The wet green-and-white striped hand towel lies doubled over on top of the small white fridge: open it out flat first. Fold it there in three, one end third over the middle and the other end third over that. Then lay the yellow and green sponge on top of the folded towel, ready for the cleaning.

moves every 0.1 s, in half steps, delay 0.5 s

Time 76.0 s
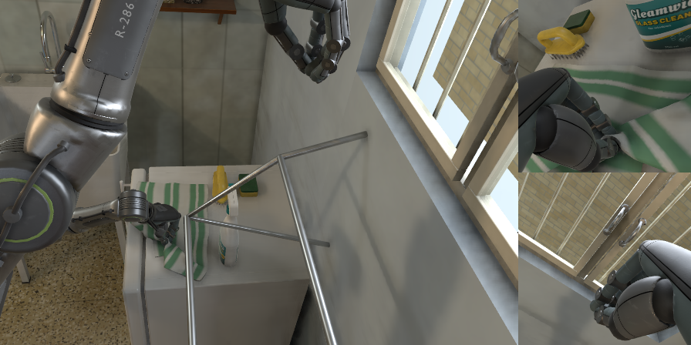C543 R520569379527596504595473514000t518554646i527561650m505559648r485561645l467563630e444592336 L456790481497600496440495420000t517454648i523436650m505436649r485442645l467440630e366774474

Lt501508499i501486501m499489499r499478502l499481501
Lt500515500i499485500m500485500r500483501l500484500
Lt500518501i500485500m500485501r501491499
Lt500511501i500493499m500492501r501494499l502493499
Lt500503500i500498499m500498500
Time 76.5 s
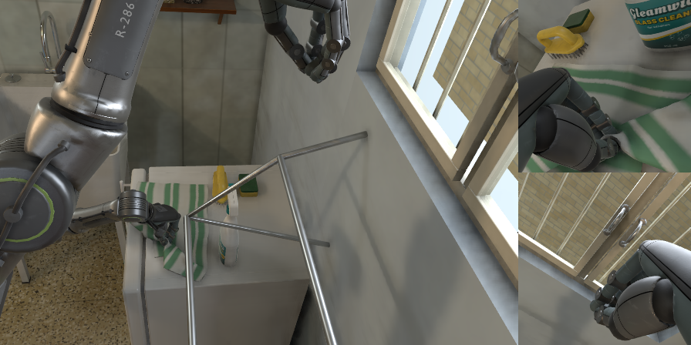C543 R520569379527596504595473514000t518554646i527561650m505559648r485561645l467563630e444592336 L456790481497600496440495420001t517454648i525436650m505436649r485442645l467439630e366774474

Lm500501500
L502496502i500501500
L507492509
L509484515502502498500
L511472517506508496500
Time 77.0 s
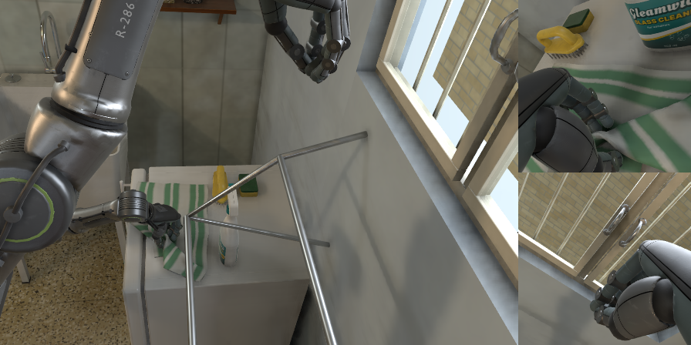C543 R520569379527596504595473514000t518554646i527561650m505559648r485561645l467563630e444592336 L456790481497600496440495420033t518470648i525419649m505419649r485422645l467419630e366774474

L509462511509518493500
L504456504511526489500
L498460496511534489500
L489468489509540489500
L484476479505544490500
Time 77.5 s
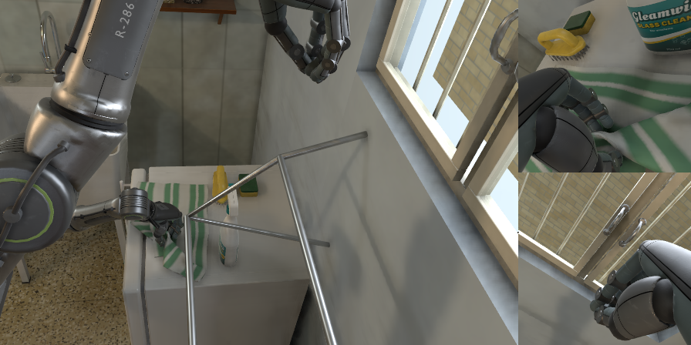C543 R520569379527596504595473514000t518554646i527561650m505559648r485561645l467563630e444592336 L457789483497600496439495421032t518469648i525420649m505420649r485419645l468417630e367773476

L480482474503548492500
L477486470503548492500
L477488468503548492500
L477490470503548492500
L477488470503548492500
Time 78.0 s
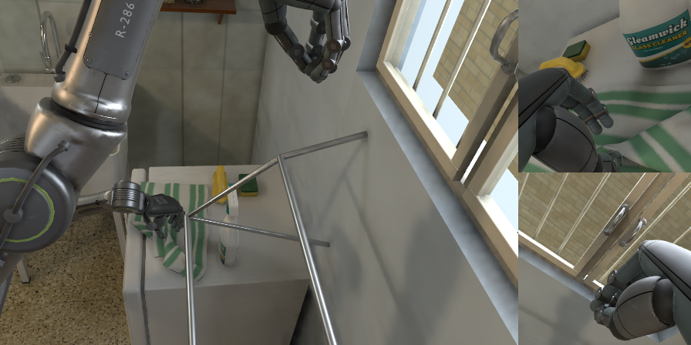C543 R520569379527596504595473514000t518554646i527561650m505559648r485561645l467563630e444592335 L458782483503600503425505435032t518469648i525420649m505420649r485419645l468417630e363769483

L482490475501542492500
L487492483
hold
L498496496500504498500
L498498498
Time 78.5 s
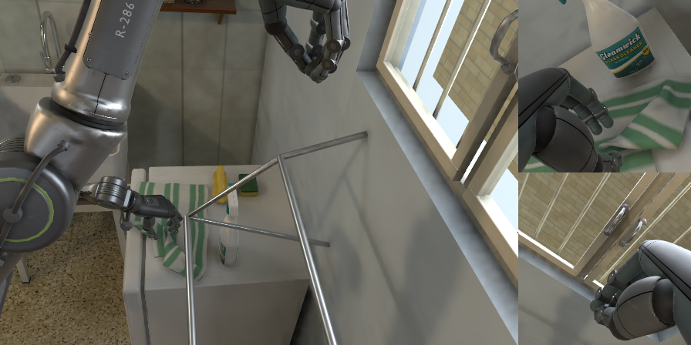C543 R520569379527596504595473514000t518554646i527561650m505559648r485561645l467563630e444592335 L454780478510599504408511463032t518469648i525420649m505420649r485419645l468417630e350762491

hold
L498498498500502500500t500501500i500499500m500499500r500499500l500498500
L498500498500516502500
L498500496502532502500
L498502496502544504500
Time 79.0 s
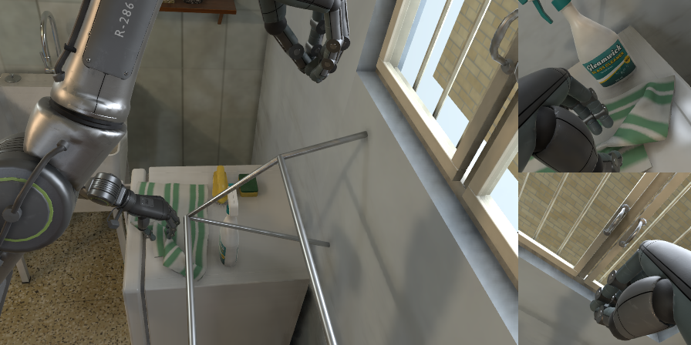C543 R520569379527596504595472514000t518554646i527561650m505559648r485561645l467563630e444592335 L453779476514599503404514477032t518469648i525420649m505420649r485419645l468417630e343756496

L498502496502550504500
L498500496502552504500
L498500496502552502500
L498500496502552502500
L498502496502552502500
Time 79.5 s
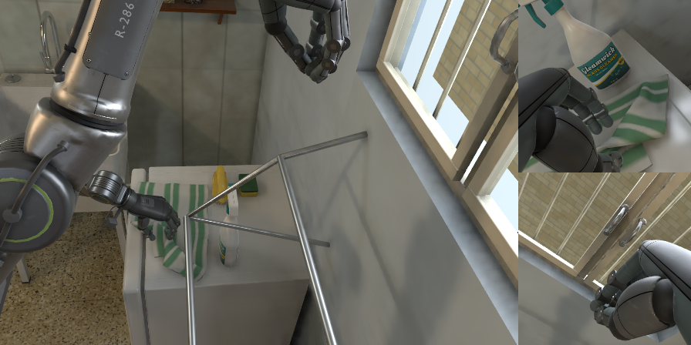C543 R520569379527596504595472514000t518554646i527561650m505559648r485561645l467563630e444592335 L453779476513599503402513487033t518470648i525419649m505419649r485418645l468415630e342753498

L498502496502552504500
L498502496502552504500
L498500496502552504500
L498500496502552504500
L498500496502552504500
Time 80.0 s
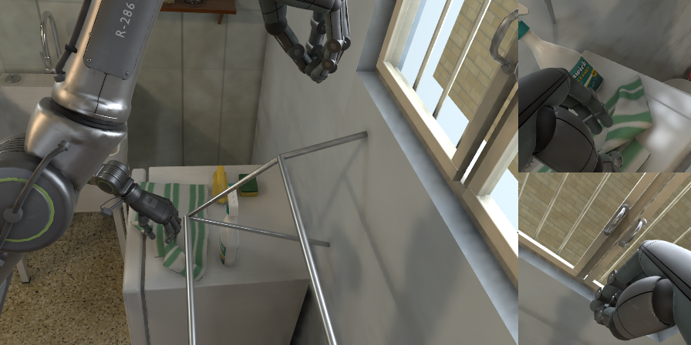C543 R520569379527596504595473514000t518554646i527561650m505559648r485561645l467563630e444592335 L452780475511599500403510523033t518470648i525419649m505419649r485418645l468415630e342743507

L498502496502552504500
L497502494502552504500
L497502494502552504500
L497502494502552504500
L500502496502552504500
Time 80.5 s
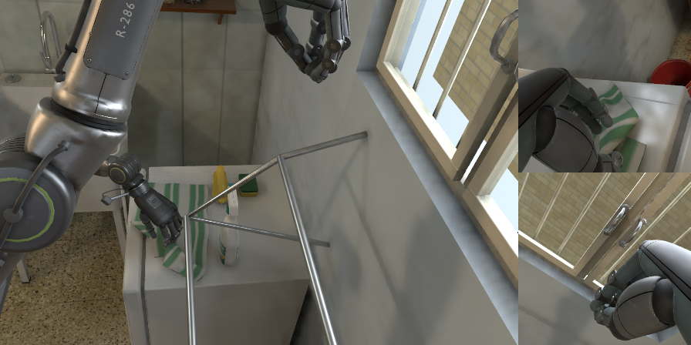C543 R520569379527596504595472514000t518554646i527561650m505559648r485561645l467563630e444592335 L452781475508600499418507556033t518470648i525419649m505419649r485418645l468415630e346739511

L498502496502550504500
L498502496503550506500
L498502496503552506500
L498502496503552506500
L500502496502552504500
